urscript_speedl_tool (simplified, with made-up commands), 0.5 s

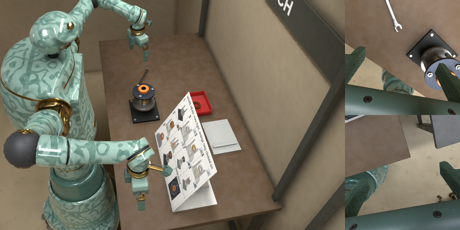R -59 971 543, 1 100 0, 13 0 -99, 110. L -122 1035 1342, 0 100 0, 64 0 -77, 110. Base. Camera 1290, 3 74 67, 100 -5 0

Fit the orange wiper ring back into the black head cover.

halt
